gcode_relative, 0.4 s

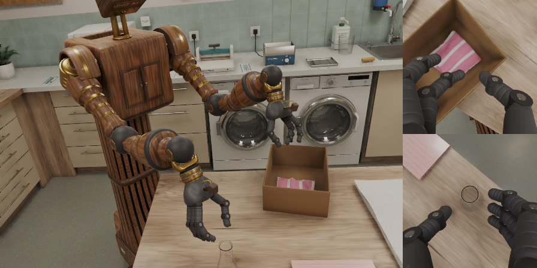R 836 -234 183, 53 0 -85, 0 -100 0, 53, tips 0 -36 145, 23 35 147, 0 34 147, -23 35 147. L 734 192 231, 36 -15 -92, -24 -97 7, 20, tips 0 23 145, 23 -49 147, 0 -15 147, -23 -49 147. Camera 1355 -664 827, -69 55 -47, 65 75 -9

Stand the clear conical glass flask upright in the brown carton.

T1 G91 G1 X17.1 Y0.1 Z-34.6 A0.0 B0.0 C0.0 S50.0
T1 M100 (thumb) 0.0 -2.1 0.1
T1 M100 (index) 0.0 -1.1 0.0
T1 M100 (middle) 0.0 1.1 0.0
T1 M100 (ring) 0.0 -1.1 0.0
T2 G91 G1 X0.0 Y0.0 Z0.0 A0.0 B0.0 C0.0 S19.2
